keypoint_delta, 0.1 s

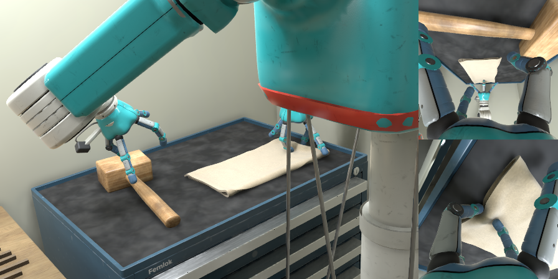R 185 503 1226, 0 100 0, -81 0 -59, 25, tips 0 -20 121, 96 0 109, 0 19 121, -94 0 111. L -172 390 1005, 43 84 33, -90 37 24, 79, tips 0 46 123, 96 0 108, 0 -46 123, -97 0 108. Camera 516, -3 35 93, 100 8 0

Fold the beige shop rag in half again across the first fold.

R500504501482499485523500515t500518491i495500503m500475486r505500504 L500500501496502500504498498t500500500i500500500m500500500r499500500
